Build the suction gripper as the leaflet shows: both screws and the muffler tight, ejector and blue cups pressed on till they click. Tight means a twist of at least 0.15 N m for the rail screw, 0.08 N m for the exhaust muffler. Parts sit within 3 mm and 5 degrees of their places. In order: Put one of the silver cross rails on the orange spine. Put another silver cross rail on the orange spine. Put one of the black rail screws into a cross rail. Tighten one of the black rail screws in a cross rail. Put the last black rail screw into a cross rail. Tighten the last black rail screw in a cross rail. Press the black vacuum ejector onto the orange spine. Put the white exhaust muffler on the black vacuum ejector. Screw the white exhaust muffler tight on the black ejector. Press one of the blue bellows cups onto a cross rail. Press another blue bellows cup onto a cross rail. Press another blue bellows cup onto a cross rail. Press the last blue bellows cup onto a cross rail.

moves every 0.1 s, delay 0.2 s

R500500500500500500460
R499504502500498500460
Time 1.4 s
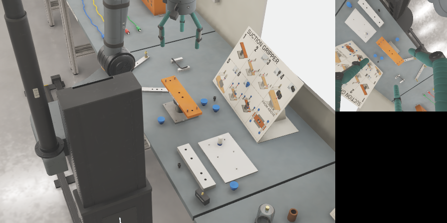C543 R511727592500600500409500458128e461653562

R497509506500496500460
R493519512500492500460
R489530519500487500460
R486538524500484500460
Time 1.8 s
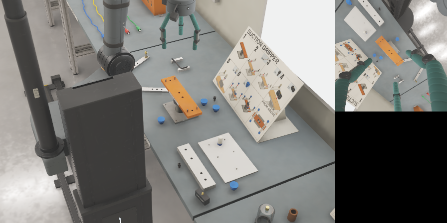C543 R510730594500600500411500454109e461653562

R484543528500481499461
R484544529501480499500
R483545529501480500500
R484545528501481500500
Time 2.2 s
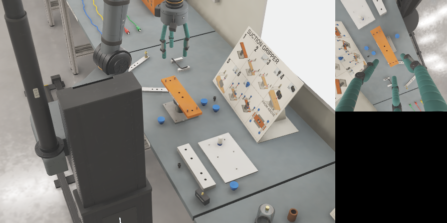C543 R504748605500600499426499433072e462654568

R485546528501480499500
R484546528501480499500
R484546528501480500500
R485547527501480500500
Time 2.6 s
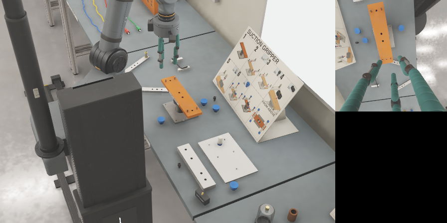C543 R497768617500600499450499414056e466657581

R486547526502480499500
R488546523502481499500
R489544519501482500500
R493535513501487500500
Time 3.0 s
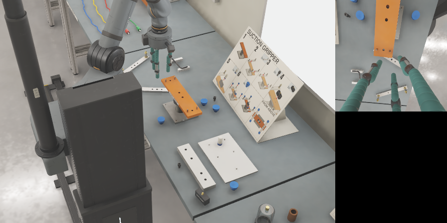C543 R490789628500600499477499403056e471666597

R498524506
R500513501502498500500
hold
hold
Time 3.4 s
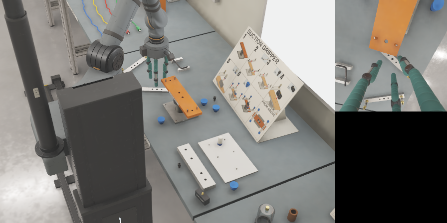C543 R488803632500600499492499400056e473677609

hold
R500501500
R500505500
R500509500500499500500
R500513501500498500500
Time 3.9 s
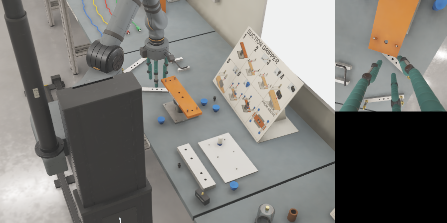C543 R488804632500600500493500400056e474677609

R500515501500497500500
R500516500
R500515500500499500500
R500513500
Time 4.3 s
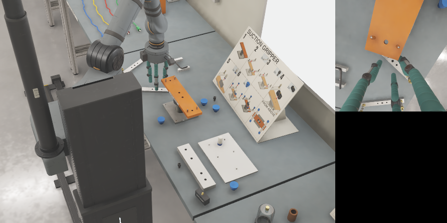C543 R488809633500600500496500400056e476681612

R500510500
R500506500
hold
hold
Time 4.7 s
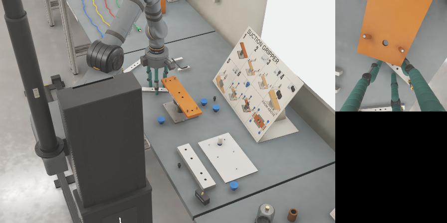C543 R488815632500600500497500400056e478686615

R500499500500500500460
R500500500500500500460
R500500500500500500460
R500500500500500500460
R500500500500500500460
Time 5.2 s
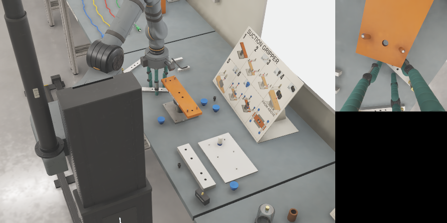C543 R488815632500600500496500400051e478686615

R500500500500500500463
hold
hold
hold
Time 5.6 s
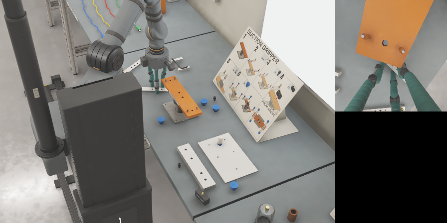C543 R488815632500600500496500400036e478686615

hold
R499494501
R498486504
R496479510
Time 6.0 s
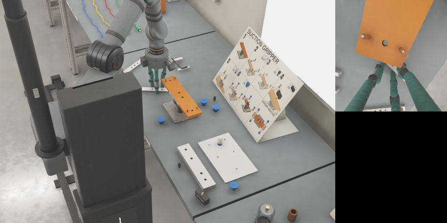C543 R488815632500600500496500400036e478686615

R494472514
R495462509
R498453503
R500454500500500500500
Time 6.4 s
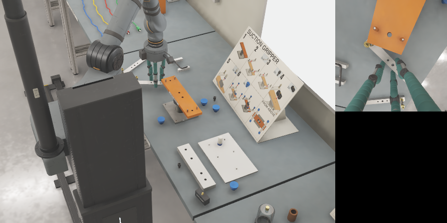C543 R486806636500600500496500400036e473680612

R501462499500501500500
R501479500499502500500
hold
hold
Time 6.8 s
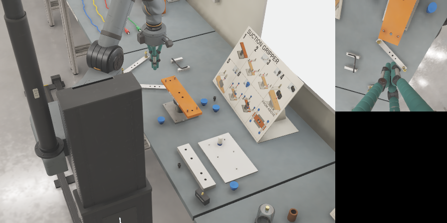C543 R486787637501600501496501400002e467668602

R499507500500500500540
R499516500500500500540
R498529501500501500540
R499536502500501500540
